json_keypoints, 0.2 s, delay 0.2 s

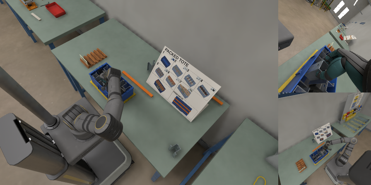R 317 138 153, 3 1 -100, -1 100 1, 29, tips 13 18 105, 18 58 106, 3 59 106. Base. Camera 61 -450 1031, 36 39 -85, 74 -67 0
{"arm": {"points": [313.8, 136.3, 273.3, 317.3, 113.5, 153.0, 317.1, 162.0, 153.6], "thumb": [12.9, 17.5, 104.8], "index": [18.0, 58.4, 105.6], "middle": [3.5, 58.9, 105.6]}, "base": [0.0, 0.0, 0.000]}

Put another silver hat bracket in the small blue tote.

{"arm": {"points": [313.3, 136.6, 266.6, 316.8, 121.1, 146.4, 316.6, 154.9, 146.8], "thumb": [14.8, 37.5, 99.6], "index": [17.0, 45.0, 101.5], "middle": [3.7, 52.3, 102.8]}, "base": [0.0, -0.2, 0.000]}
